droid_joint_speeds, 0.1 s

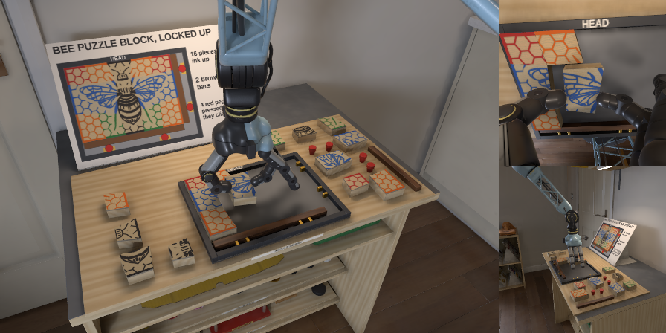R joints -23 52 -36 103 45 40 76, 724 -39 54, 0 -1 -100, -42 -91 0, 42, tips 0 -35 158, 30 110 168, 0 30 160, -30 109 168. Torso joints 505. Camera 263 371 591, 58 -54 -62, -68 -74 1

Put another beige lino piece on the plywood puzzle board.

[-0.11, -0.06, -0.12, -0.13, -0.12, 0.21, 0.19, 0.82, 0.000, 0.000, 0.000, 0.000, 0.000, 0.000, 0.000, 0.000, 0.000, 0.000, 0.000, 0.000, 0.000]
